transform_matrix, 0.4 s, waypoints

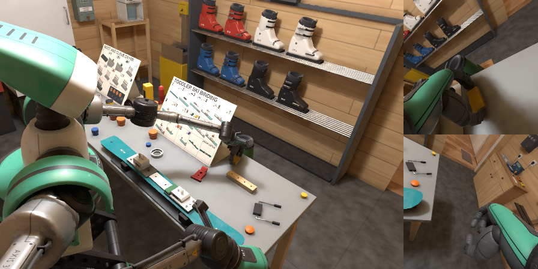R 381 -397 196, 1 0 -100, 99 -14 1, 7, tips 17 31 106, 18 63 107, 7 44 74, -10 40 66, -21 39 60. L 711 193 21, 0 1 -100, -83 -55 0, 63, tips 15 -8 125, 24 -86 126, 7 -86 126, -10 -40 66, -22 -39 60. Base. Camera 127 -669 817, 35 76 -55, 92 -39 5
right matrix: 0.135 0.991 0.013 0.381 0.991 -0.136 0.005 -0.397 0.007 0.012 -1.000 0.196; gripper: 0.007; thumb: 0.017 0.031 0.106; index: 0.018 0.063 0.107; middle: 0.007 0.044 0.074; ring: -0.010 0.040 0.066; little: -0.021 0.039 0.060
left matrix: 0.552 -0.834 -0.003 0.711 -0.834 -0.552 0.012 0.193 -0.011 -0.004 -1.000 0.021; gripper: 0.063; thumb: 0.015 -0.008 0.125; index: 0.024 -0.086 0.126; middle: 0.007 -0.086 0.126; ring: -0.010 -0.040 0.066; little: -0.022 -0.039 0.060
base: 0.000 0.000 0.000

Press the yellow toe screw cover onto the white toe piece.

right thumb: 0.017 0.032 0.107; index: 0.017 0.062 0.107; middle: 0.007 0.043 0.074
left matrix: 0.552 -0.834 -0.002 0.711 -0.834 -0.552 0.012 0.193 -0.011 -0.005 -1.000 0.012; ring: -0.010 -0.040 0.065; little: -0.021 -0.039 0.059
